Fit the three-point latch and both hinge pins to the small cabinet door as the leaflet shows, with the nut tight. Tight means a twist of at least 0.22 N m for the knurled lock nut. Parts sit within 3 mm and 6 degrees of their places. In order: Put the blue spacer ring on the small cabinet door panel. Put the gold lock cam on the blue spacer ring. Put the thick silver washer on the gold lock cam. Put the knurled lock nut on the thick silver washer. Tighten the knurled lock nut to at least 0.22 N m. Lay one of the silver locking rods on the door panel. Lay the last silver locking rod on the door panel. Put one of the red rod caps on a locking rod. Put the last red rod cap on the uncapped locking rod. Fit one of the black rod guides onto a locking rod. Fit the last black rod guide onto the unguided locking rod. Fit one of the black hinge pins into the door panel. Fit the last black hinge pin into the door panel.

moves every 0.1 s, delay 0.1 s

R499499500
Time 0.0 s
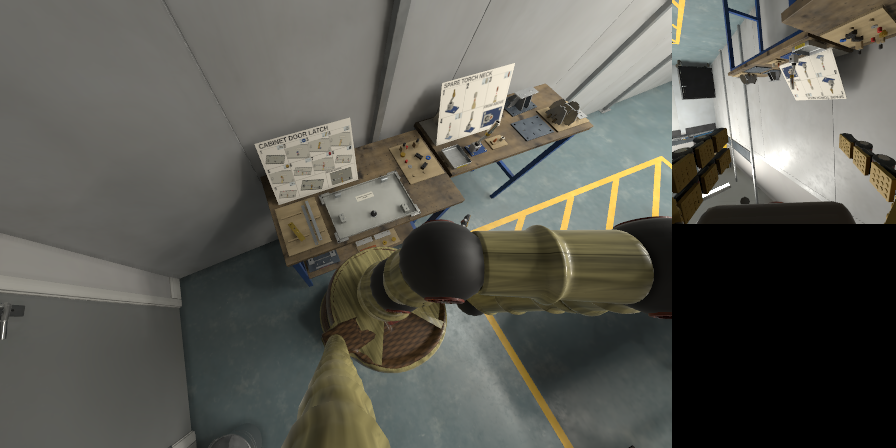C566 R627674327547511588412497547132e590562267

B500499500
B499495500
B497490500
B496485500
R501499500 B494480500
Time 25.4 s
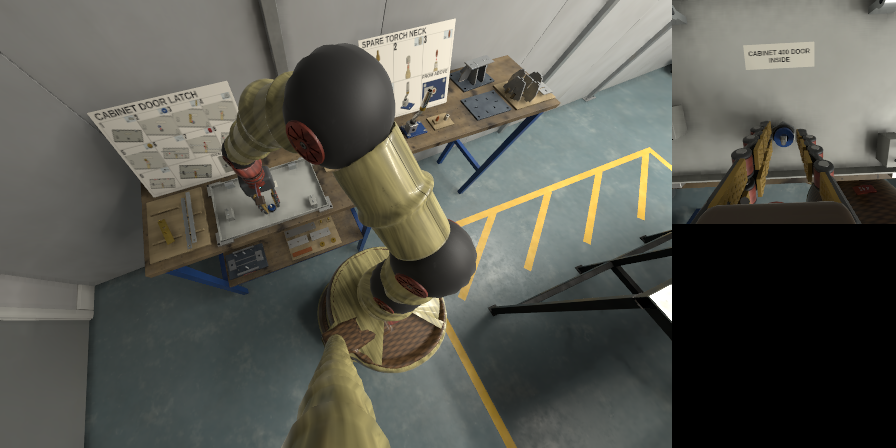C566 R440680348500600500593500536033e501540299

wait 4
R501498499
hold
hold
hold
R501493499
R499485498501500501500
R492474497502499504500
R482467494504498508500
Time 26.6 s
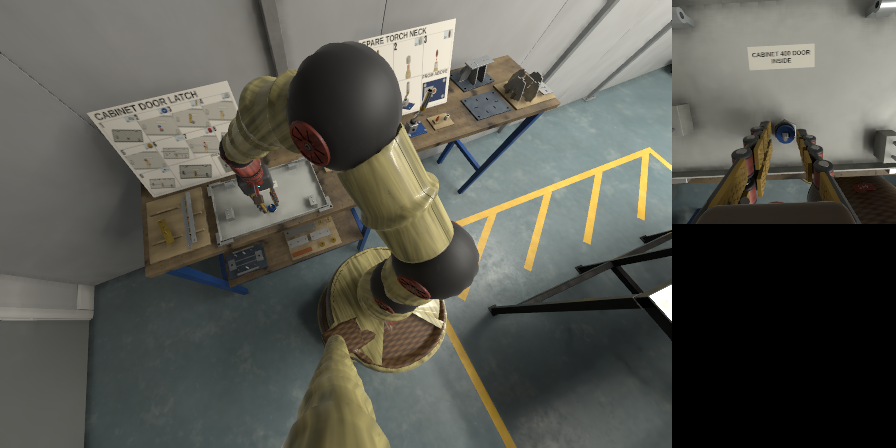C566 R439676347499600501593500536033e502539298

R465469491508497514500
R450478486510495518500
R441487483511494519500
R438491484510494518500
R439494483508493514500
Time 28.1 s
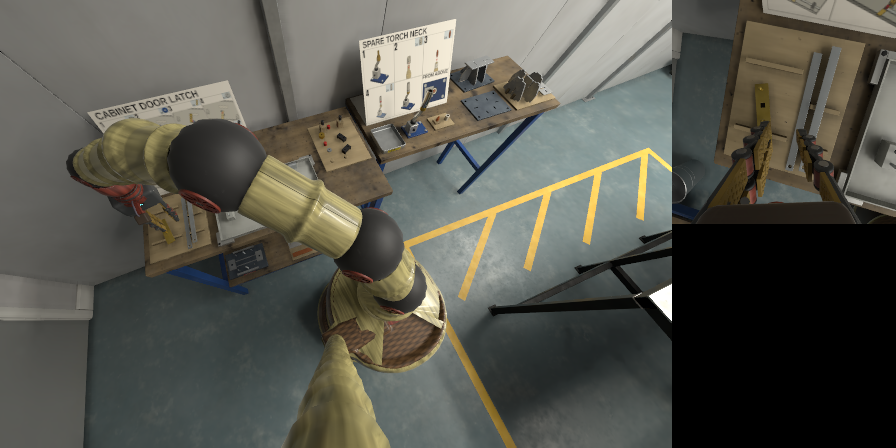C566 R361666325488599499579510561033e466556294

R475509492493496488500
R484511494495498492500
R493509497497499496500
Re490530504
R502499499
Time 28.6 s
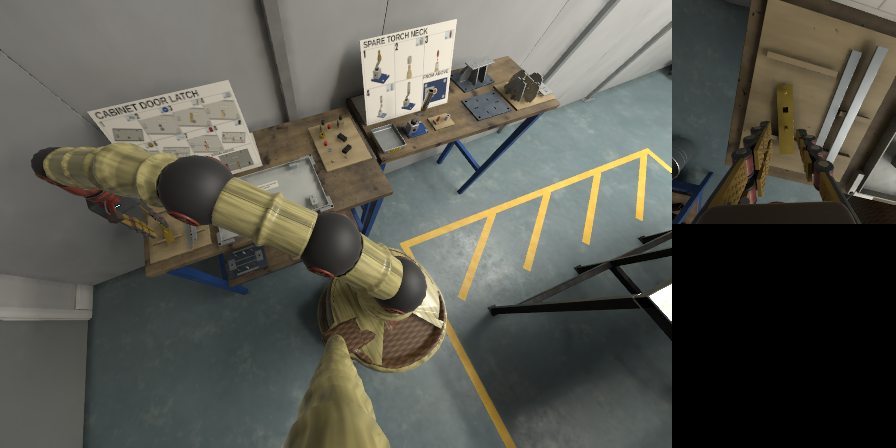C566 R352671321505599490577503564033e448577298

Re496522502
hold
hold
R502503500
R503508500
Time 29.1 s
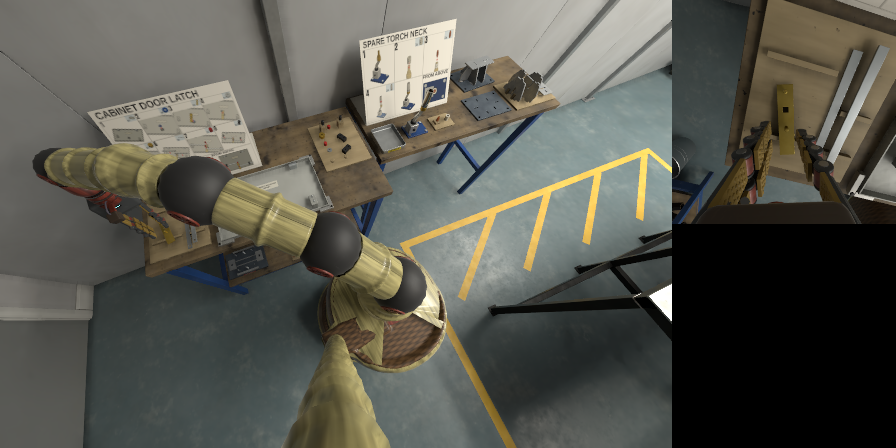C566 R352672321504599490577503564033e448577298

R503513500499501500500
R503513499
R503512499
R503509498
R502504499
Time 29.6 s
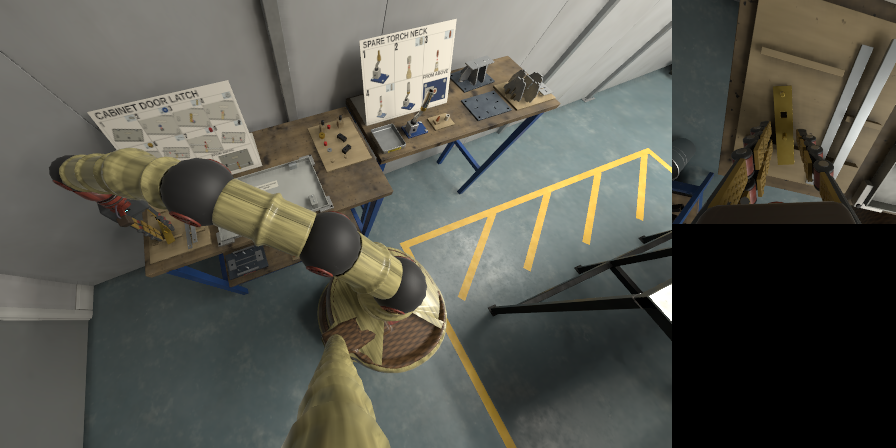C566 R352679321504599489578504563033e447579299

hold
R502498500501500500481
hold
R501498499500500500500
hold
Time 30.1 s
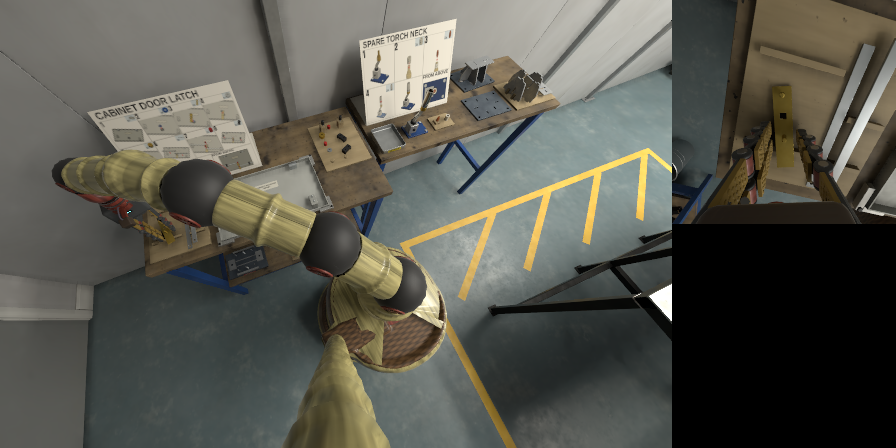C566 R352679321504599489578503563027e446580299

hold
R502498499
hold
hold
hold
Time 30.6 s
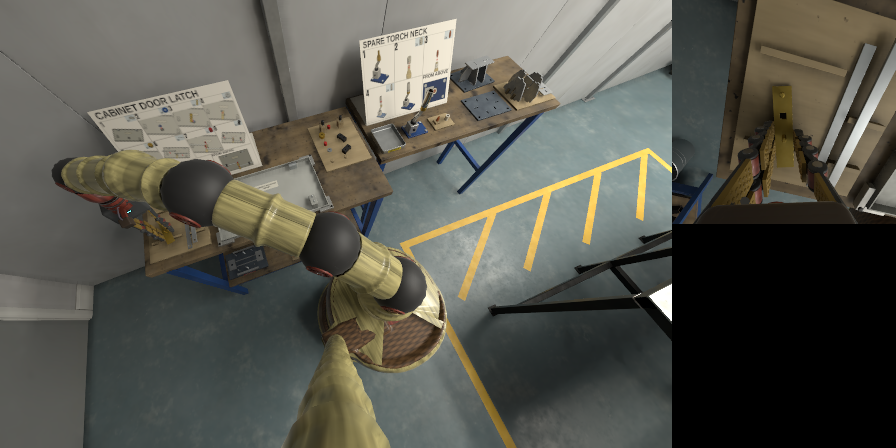C566 R352679321504599489578504563023e446580299

hold
R502492500
R504485500501500501500
R511473502503501505500
R520465503505502509500
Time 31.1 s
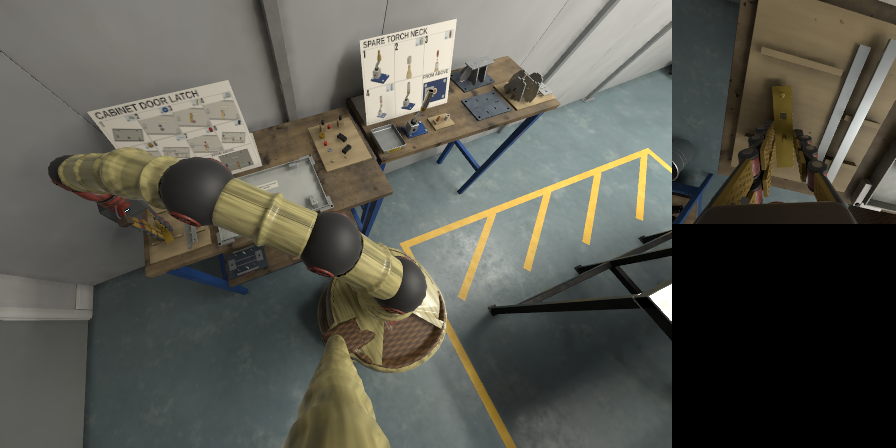C566 R353676321503599490578504563023e448578299

R529468506507503513500
R535479508508504516500
R539489509509504517500
R544490510509505517500
R550492510509506516500
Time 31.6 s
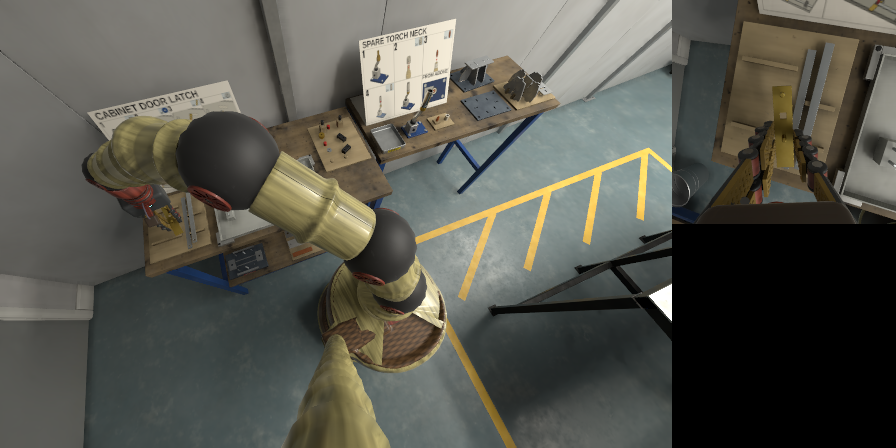C566 R368666325476597504579517559023e471553293

R556493511508506514500
R560494512506506510500
R562496513503506504500
R563498513500506498500
R563500513497506493500
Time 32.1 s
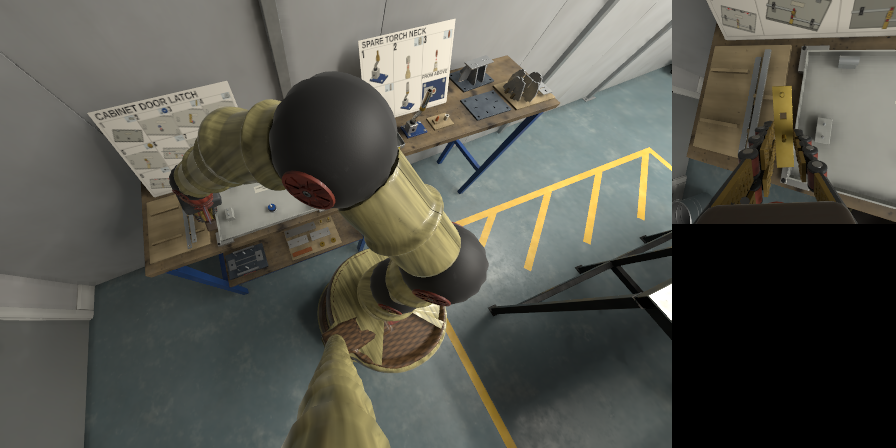C566 R397664332459590517581527553023e500539287

R563502513495506489500
R563504513492506484500
R564505512489506480500
R559508511489506480500
R551511509491505481500
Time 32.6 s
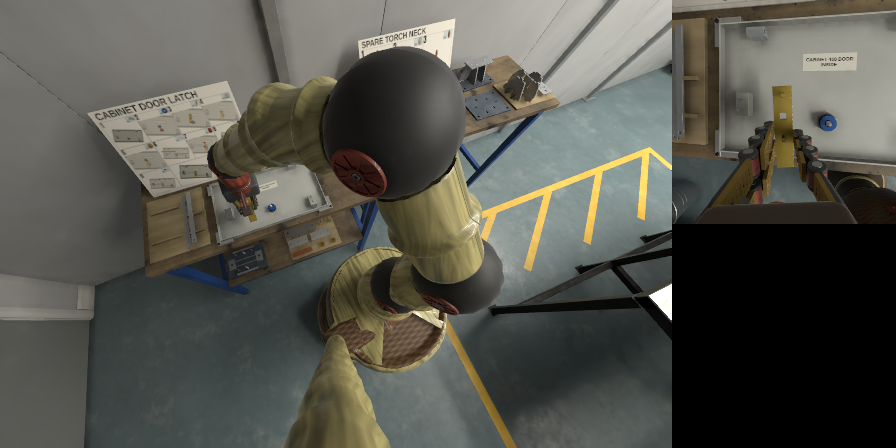C566 R429666339483598507590513541023e511535288

R536513506493503485500
R519512503496502491500
R508508501
R503503500
hold
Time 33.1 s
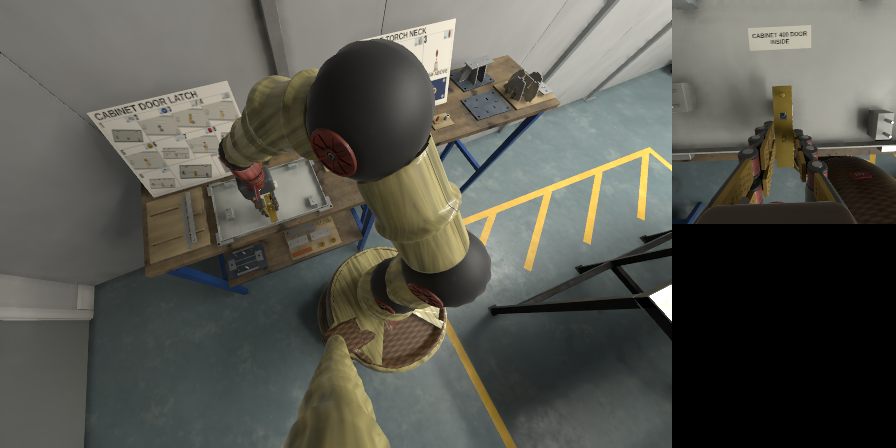C566 R442673341500600500593500537023e508536293

hold
hold
R501499499
R501501499
R501502499
R501503499
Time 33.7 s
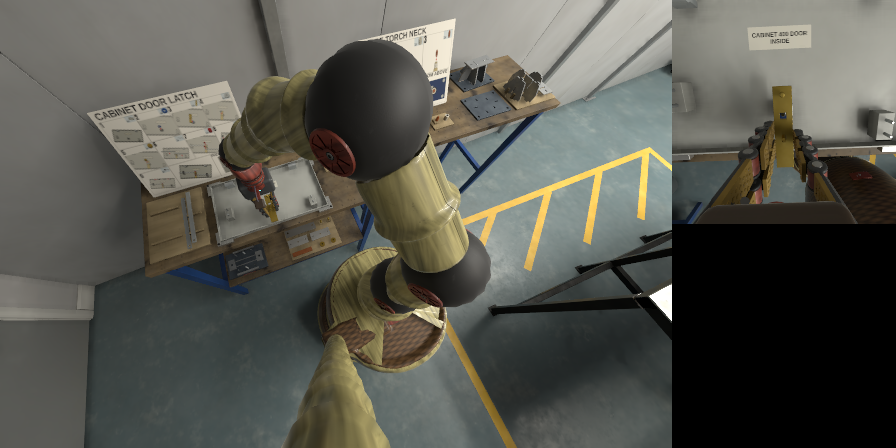C566 R442673341500600500593500537023e507537293

R501503499
R502503499
R502503500
R502503500
R501503500
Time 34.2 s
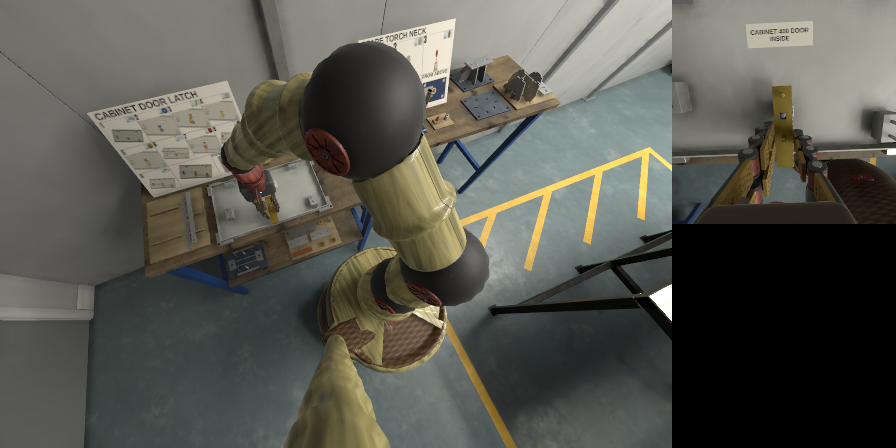C566 R442676341500600500593500537023e506537294

R501503499
R501503499
R501503499
R501501500
R501498500
